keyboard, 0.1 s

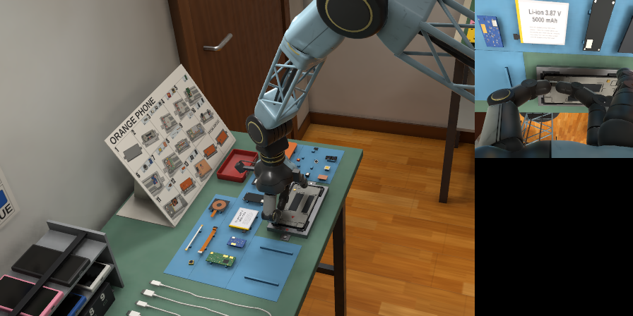R -10 995 1113, 1 100 3, 40 -3 92, 7, tips 0 -17 158, 30 116 163, 0 13 160, -30 116 164. Camera 1034, -7 59 81, 99 12 0

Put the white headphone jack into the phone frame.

> a1 f4 s2 x7
